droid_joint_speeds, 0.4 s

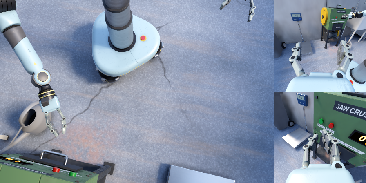R joints -16 39 87 -76 -11 -71, 482 -532 868, 95 -21 -25, -18 -97 15, 13. L joints 1 39 68 -52 75 -106, 444 349 908, 46 -88 -13, -89 -47 -1, 104. Torso joints 514. Camera 703 -298 1861, -20 11 -97, 53 85 -1

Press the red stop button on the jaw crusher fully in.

[0.70, -0.38, -0.62, 1.08, -0.27, -1.34, 1.00, 0.00, 0.00, 0.00, 0.00, 0.00, 0.00, 0.00, 0.000]
